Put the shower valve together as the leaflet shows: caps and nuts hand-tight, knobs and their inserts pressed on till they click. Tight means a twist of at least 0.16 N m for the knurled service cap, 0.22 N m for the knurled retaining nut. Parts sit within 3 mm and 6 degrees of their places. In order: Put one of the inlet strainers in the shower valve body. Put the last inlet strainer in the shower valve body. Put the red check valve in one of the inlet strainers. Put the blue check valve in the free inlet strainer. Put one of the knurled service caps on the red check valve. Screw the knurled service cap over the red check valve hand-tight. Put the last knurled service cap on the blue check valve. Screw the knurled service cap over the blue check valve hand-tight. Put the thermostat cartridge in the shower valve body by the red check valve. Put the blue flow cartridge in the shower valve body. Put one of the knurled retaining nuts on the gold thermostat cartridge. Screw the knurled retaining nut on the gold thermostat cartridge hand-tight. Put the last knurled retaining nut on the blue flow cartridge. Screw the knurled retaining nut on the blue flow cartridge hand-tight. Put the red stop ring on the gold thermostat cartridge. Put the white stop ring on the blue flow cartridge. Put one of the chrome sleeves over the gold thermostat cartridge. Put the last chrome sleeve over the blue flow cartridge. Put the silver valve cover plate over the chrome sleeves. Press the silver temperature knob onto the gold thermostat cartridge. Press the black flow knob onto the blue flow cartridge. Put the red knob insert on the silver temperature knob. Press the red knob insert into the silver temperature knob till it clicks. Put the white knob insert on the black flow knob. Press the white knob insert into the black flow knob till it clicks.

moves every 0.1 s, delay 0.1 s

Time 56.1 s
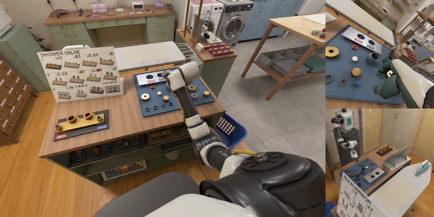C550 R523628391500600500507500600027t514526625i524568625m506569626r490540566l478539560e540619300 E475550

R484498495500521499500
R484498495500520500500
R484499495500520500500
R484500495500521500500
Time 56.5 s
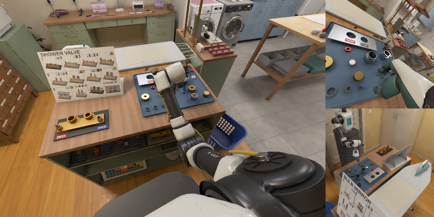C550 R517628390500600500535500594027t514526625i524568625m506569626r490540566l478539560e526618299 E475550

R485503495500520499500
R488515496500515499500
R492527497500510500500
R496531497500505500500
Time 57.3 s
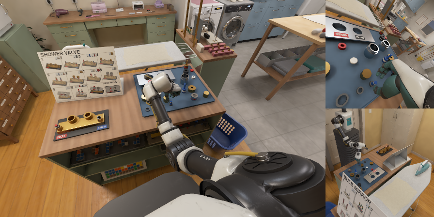C550 R512641388500600500555500583027t514526625i524568625m506569626r490540566l478539560e519619295 E475550

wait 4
R500498498
hold
hold
R500498499
hold
hold
R504506500
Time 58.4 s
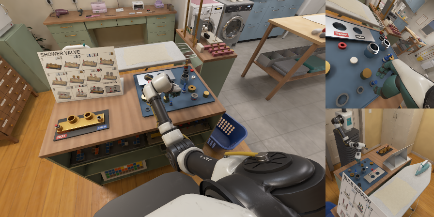C550 R512641388500600500555500583027t514526625i524568625m506569626r490540566l478539560e519619294 E475550

R507513500
R506517499
R502513499
hold
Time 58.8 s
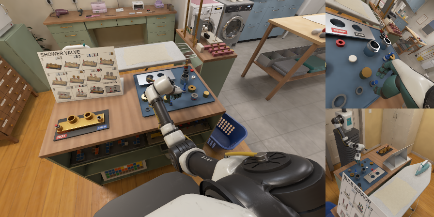C550 R514647389500600500555500583027t514526625i524568625m506569626r490540566l478539560e521620293 E475550

R499502499
hold
Rt501507500i500495500m500494500
hold
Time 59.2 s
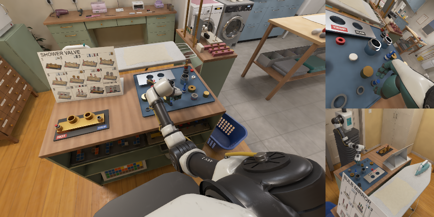C550 R514648389500600500555500583027t514526625i524568625m506569626r490540566l478539560e521621293 E475550

Rt500507500i500495500m500494500
Rt500506500i500495500m500494500
Rt500506500i500495500m500494500
Rt500506500i500495500m500494500
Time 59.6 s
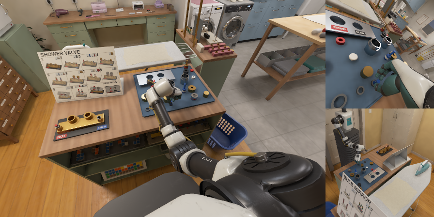C550 R514648389500600500555500583009t515535625i524560625m506559626r490540566l478539560e521621293 E475550

Rt500506500i499495500m500494500
Rt500501499i499495500m500499499
Ri500494500
Rt500509498i500498499m500496498
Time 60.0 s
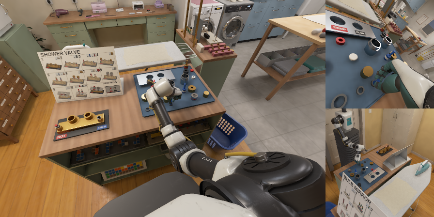C550 R514648389500600500555500583006t515536625i524556626m507558626r490540566l478539560e521621293 E475550

Rt501515496i499497498m499493498r500500498l501500498
Rt501516496m499492498r500500497
Ri499496498m499492497l501500497
Rt501513496i499495498r500500497l501500497
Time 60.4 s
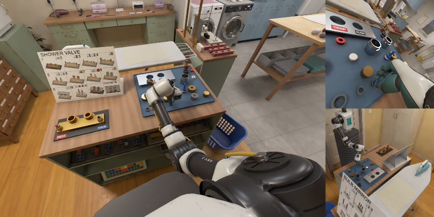C550 R514648389500600500555500583003t515539625i524556626m506557627r490540564l479539558e521621293 E475550

R500493499t501512496r500500497
R500485499r500500497l501500498
R500473499r500500497l500500498
R499463499
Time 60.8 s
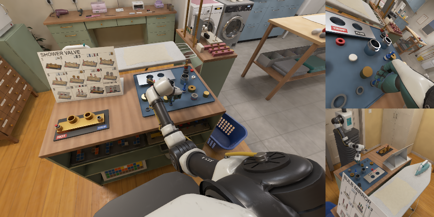C550 R514645389500600500555500583002t515539625i524556625m506557627r490540561l480539555e521620294 E475550

R499457499r500501497l500500498
R499457499
R500463498
R500472498r499501498l500501499
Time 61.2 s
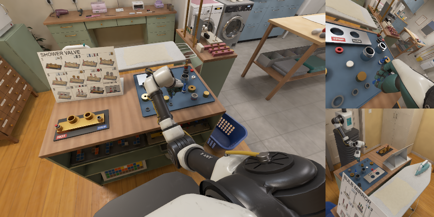C550 R514630389500600500555500583002t515539625i524556625m506557627r491541558l479539553e519616299 E475550

R500482499
hold
Rt500512496m500491496r500502499l500501499
hold
